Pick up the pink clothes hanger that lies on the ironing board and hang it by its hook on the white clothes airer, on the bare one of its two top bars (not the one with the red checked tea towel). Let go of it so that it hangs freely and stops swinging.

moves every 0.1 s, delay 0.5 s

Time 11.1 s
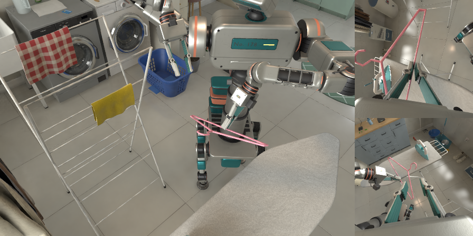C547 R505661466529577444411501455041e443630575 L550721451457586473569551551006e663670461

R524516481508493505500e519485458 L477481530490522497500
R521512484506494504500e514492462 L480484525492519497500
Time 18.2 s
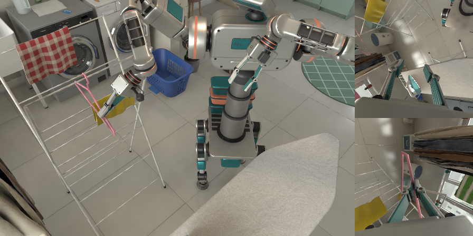C547 R423698445433565463466430437006e449622544 L563685477452585478587548495065e674646469

R498515504
R499511502
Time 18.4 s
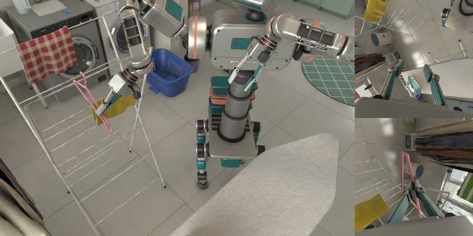C547 R420701449434566464466431437006e446624549 L563685477452585478587548495065e674646469

hold
R500503500
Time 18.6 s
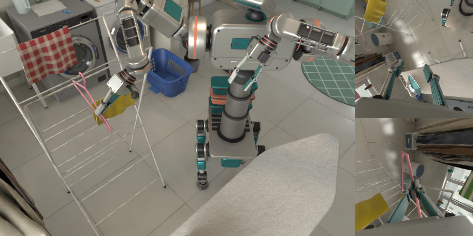C547 R417704452434566464466431437006e445626551 L563685477452585478587548495065e674646469

hold
hold
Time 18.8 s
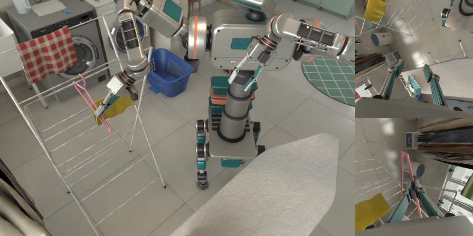C547 R417707454434566464466431437006e444627551 L563685477452585478587548495065e674646469

hold
R500500500500500500520
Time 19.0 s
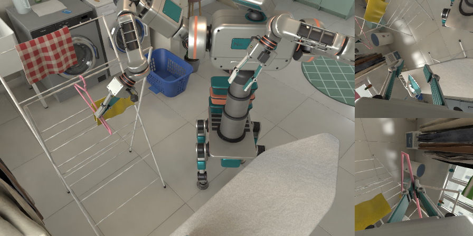C547 R416709454434566464466431437006e443628551 L563685477452585478587548495065e674646469

hold
hold
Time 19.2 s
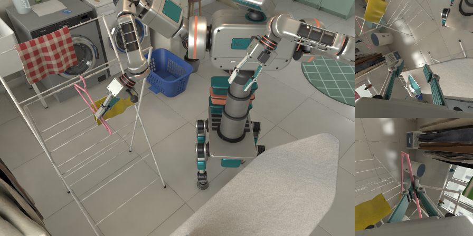C547 R416710454434566464466431436006e443628551 L563685477452585478587548495065e674646469

hold
hold
hold
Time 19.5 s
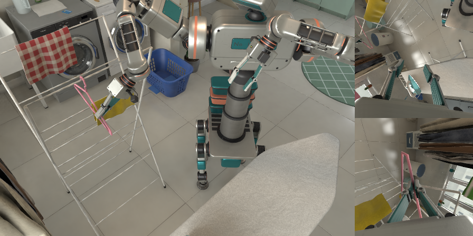C547 R416710454434566464466431436006e443628551 L563685477452585478587548495065e674646469

R502498501
R506494503
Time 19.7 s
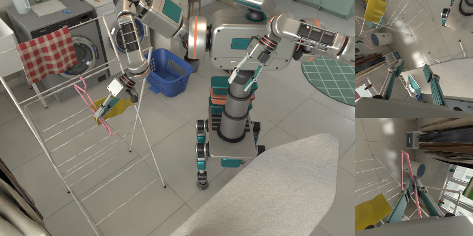C547 R416710454434566464466431437025e443628551 L563685477452585478587548495065e674646469

R512488506
R520481509
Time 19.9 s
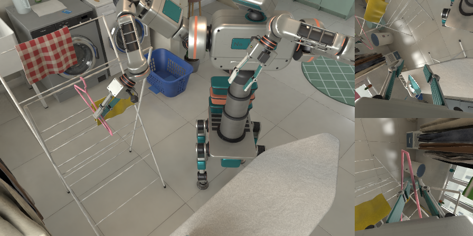C547 R416710454434566464465431437026e443628551 L563685477452585478587548495065e674646469

R529476509500500500517
R537472505
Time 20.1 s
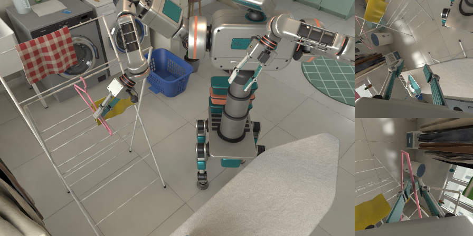C547 R416710454434566464466431436026e443628551 L563685477452585478587548495065e674646469

R542473498500501500534
R544477488e518482481
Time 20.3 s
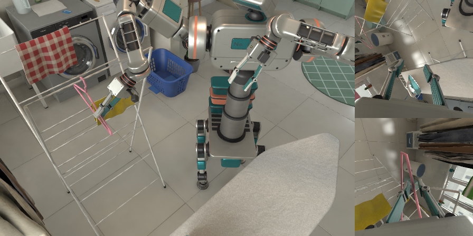C547 R417709454434566464466431437026e443628551 L563685477452585478587548495065e674646469

R540484483501500500505e513489476
R532490483e507496477
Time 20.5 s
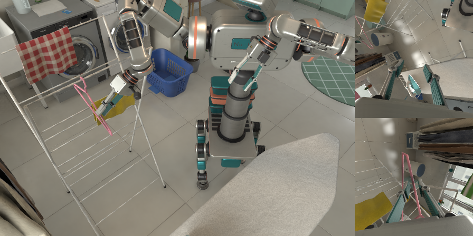C547 R421706456434566464466431437026e444626552 L563685477452585478587548495065e674646469

R521494488e502501484
R511496493
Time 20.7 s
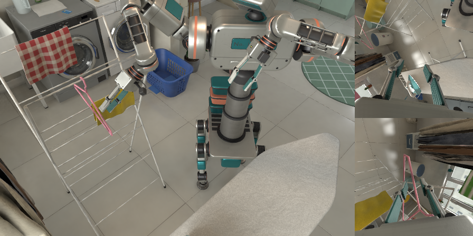C547 R427701457434566464466431437050e447623553 L563685477452585478587548495065e674646469

R505498497
hold
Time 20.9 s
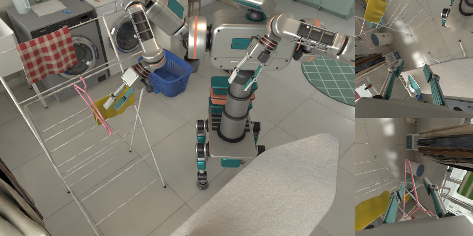C547 R434698455433565464465430437064e450619551 L563685477452585478587548495065e674646469

hold
hold
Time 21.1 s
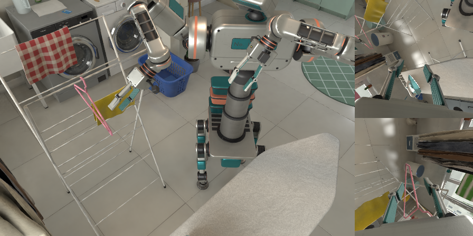C547 R439696452433566465466431436065e452618547 L563685477452585478587548495065e674646469

hold
hold
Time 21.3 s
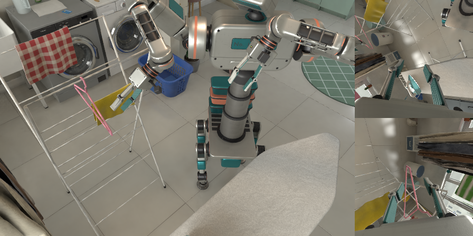C547 R441696451434566465466431436065e452618545 L563685477452585478587548495065e674646469

hold
hold
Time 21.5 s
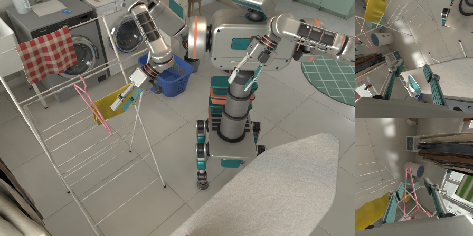C547 R441695451434566464466431436065e452618545 L563685477452585478587548495065e674646469

hold
hold
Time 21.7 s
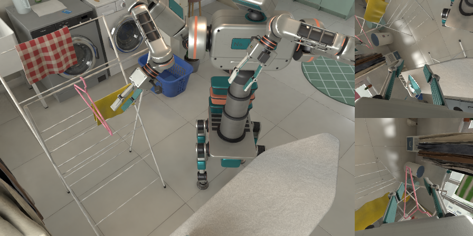C547 R441695451434566464466431436065e452618545 L563685477452585478587548495065e674646469

hold
hold
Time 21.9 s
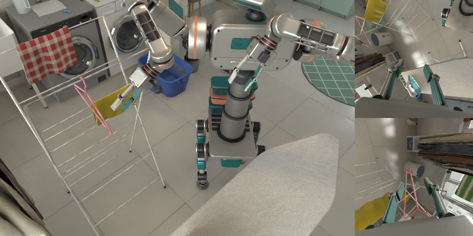C547 R441695451434566464466431436065e452619545 L563685477452585478587548495065e674646469

hold
hold
